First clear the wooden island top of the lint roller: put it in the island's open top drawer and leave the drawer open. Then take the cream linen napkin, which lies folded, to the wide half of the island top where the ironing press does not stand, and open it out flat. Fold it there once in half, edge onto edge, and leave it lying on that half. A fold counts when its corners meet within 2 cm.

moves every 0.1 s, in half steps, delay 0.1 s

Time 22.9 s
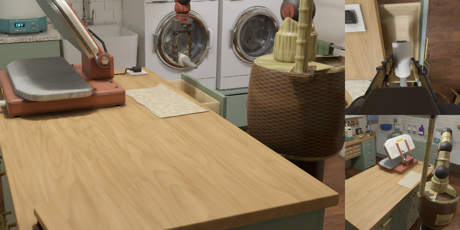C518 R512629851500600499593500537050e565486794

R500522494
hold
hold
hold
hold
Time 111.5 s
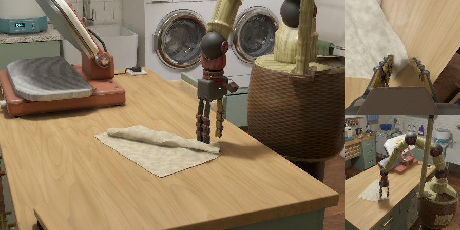C518 R532641634500600499568501574060e571485681

R499506507499472501500
R499504507500478503500
R500500506501486501492
R501498501500494500500
hold
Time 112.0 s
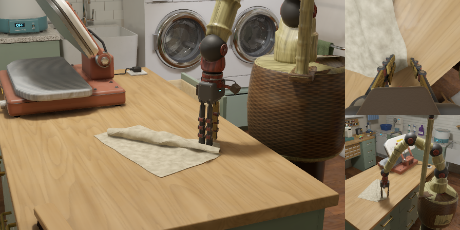C518 R531643635499600499549501587046e570486681

hold
hold
R501498501
R501502501
R501506501500498500500
R503508500
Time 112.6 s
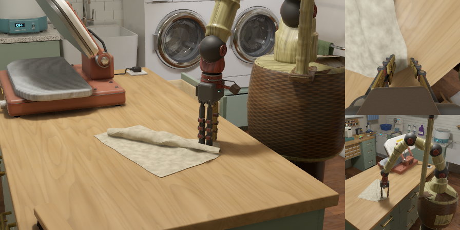C518 R531644635500600499549501587046e569487681

R503508500
R504508501
R503496503
hold
hold
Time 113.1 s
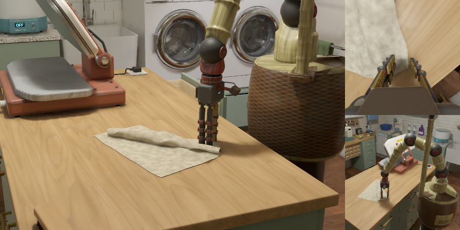C518 R531645635500600499548501588046e569488680

hold
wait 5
R504500501500500500460
R504502501500500500460
R503502503500500500460
hold
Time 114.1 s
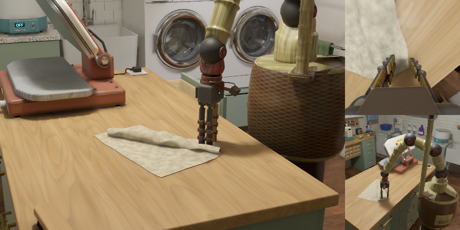C518 R531645635500600499548501588045e569488680

R503502503501500501460
hold
hold
hold
hold
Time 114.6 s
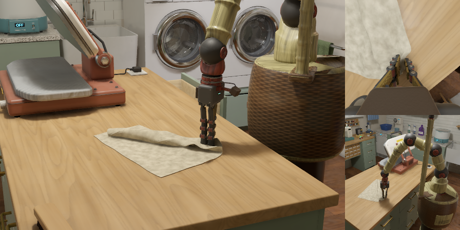C518 R531646635499600499548501588008e569488680

hold
hold
hold
hold
hold
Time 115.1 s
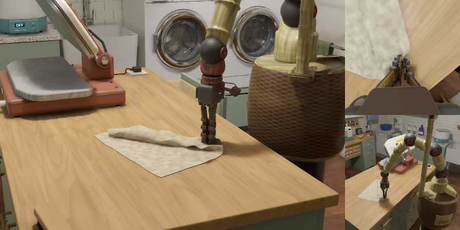C518 R531646635499600499548501588002e569488680

R498484496
R492468488
R486454482501500499500
R488450484
R489456485
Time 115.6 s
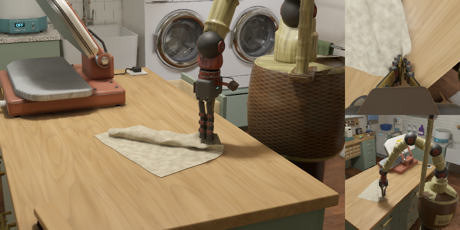C518 R529639633500600500548500588002e570486681

R494468489
R498484496
R501492499
hold
hold
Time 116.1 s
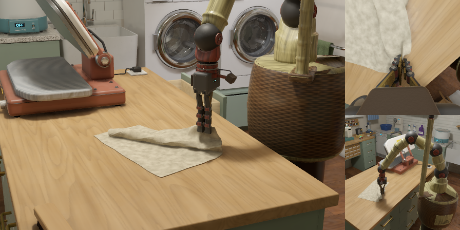C518 R527634630500600500548500588002e571483682

hold
R492484485500504500500
R479472464500510500500
R468458443500514500500
R465456435500516500500
R459458427500516500500
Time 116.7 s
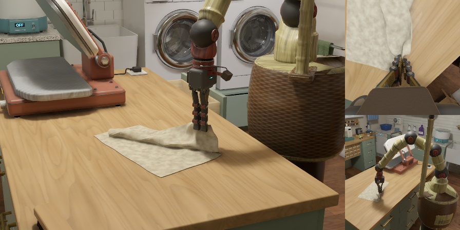C518 R523630624500600500553500585002e570484680

R459468427500518500500
R456486424499518501500
R456504424499520501500
R456522427499520501500
R457532428499520501500
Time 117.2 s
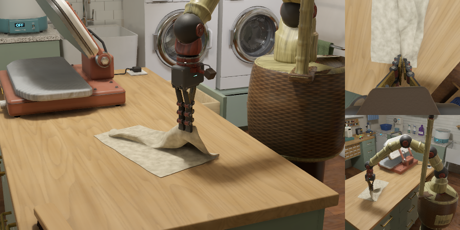C518 R511625604500600501566499575002e564493671

R462538435497514500500
R468538441
R474530454497502503500
R483520468
R494508486
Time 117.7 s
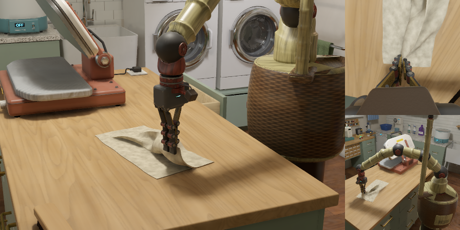C518 R500635588501600501573498568002e557512660

hold
R503496503
hold
R503498500
hold
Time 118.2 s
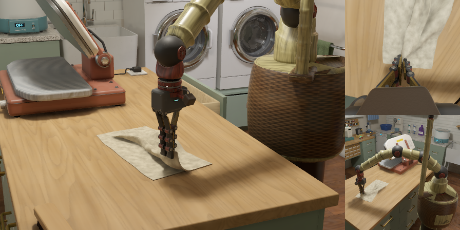C518 R499636586500600500573500568002e556514659

hold
hold
hold
hold
hold
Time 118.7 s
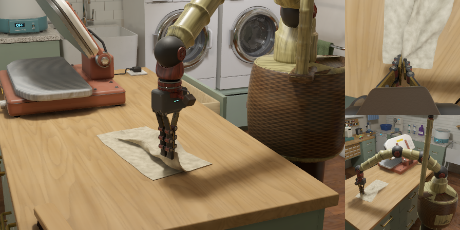C518 R499636586500600500573500568002e556514659

hold
hold
hold
R487496491500504500500
R472498480500506500500
R465500473500508500500
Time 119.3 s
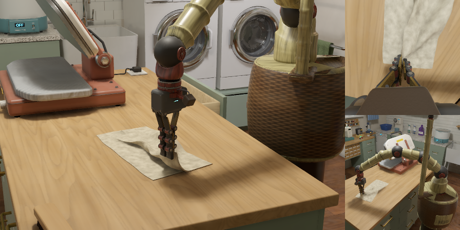C518 R498636585500600500574500567002e556515658

R465502473499508501500
R469504477499506501500
R475512483499506501500
R485520489
R491524495
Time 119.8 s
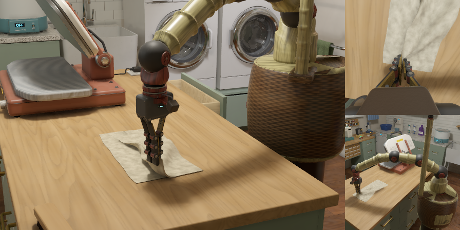C518 R489638578500600501578499563002e551528655

R499514499
hold
hold
hold
hold
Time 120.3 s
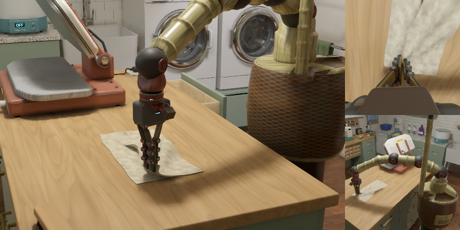C518 R488642577500600500578500562002e550532654

hold
R509478505500504500500
R514456508499506499500
R516438509497508500500
R515434511500510500500
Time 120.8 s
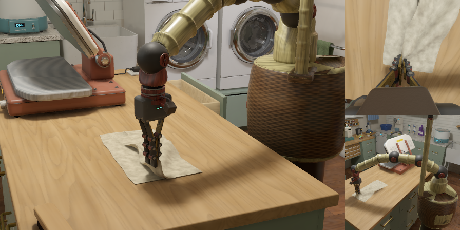C518 R489637578500600500580500560002e551528655

R513434509500510500500
R510436507501508499500
R509436508501508499500
R507438507501508499500
R507444507500506500500
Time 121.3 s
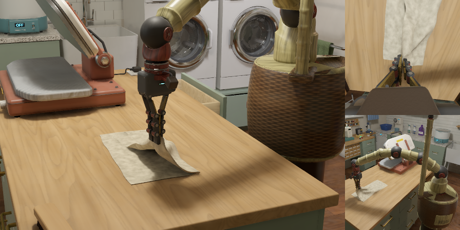C518 R491621580500600500585500553002e554516658

R506456505501504501500
R504474504
R504488501500502500500
hold
R503498503
